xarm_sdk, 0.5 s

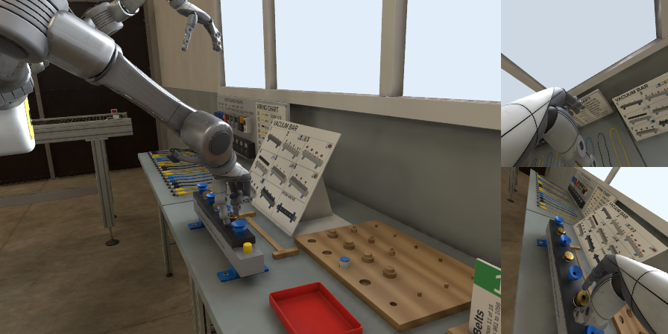R 475 -524 98, 0 0 -100, 82 58 0, 21, tips 14 24 134, 16 77 135, 6 46 78, -11 44 70. L 674 -30 506, 0 0 -100, -100 0 0, 104, tips 9 10 133, 25 -112 135, 6 -113 135, -11 -113 131. Camera 85 -1242 415, 51 82 -24, 84 -54 -5
right.set_servo_cartesian([475.4, -524.1, 98.2, 179.9, 0.2, 125.1])
right.set_gripper_position(174)
right.move_thumb(14.2, 24.2, 134.1)
right.move_index(16.5, 76.8, 135.2)
right.move_middle(6.5, 46.4, 78.4)
right.move_ring(-10.7, 44.1, 69.6)
left.set_servo_cartesian([674.0, -29.7, 505.7, 179.9, 0.1, -90.0])
left.set_gripper_position(850)
left.move_thumb(8.8, 9.9, 133.1)
left.move_index(24.9, -112.5, 134.8)
left.move_middle(6.5, -112.6, 135.3)
left.move_ring(-11.4, -113.2, 131.3)

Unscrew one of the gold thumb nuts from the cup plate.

right.set_servo_cartesian([476.6, -523.4, 98.9, 180.1, 0.0, 101.7])
right.set_gripper_position(171)
right.move_thumb(13.6, 24.5, 134.1)
right.move_index(16.5, 76.7, 135.1)
right.move_middle(6.6, 47.2, 80.1)
right.move_ring(-10.8, 43.9, 71.0)
left.set_servo_cartesian([673.9, -29.5, 505.7, 179.9, 0.1, -90.0])
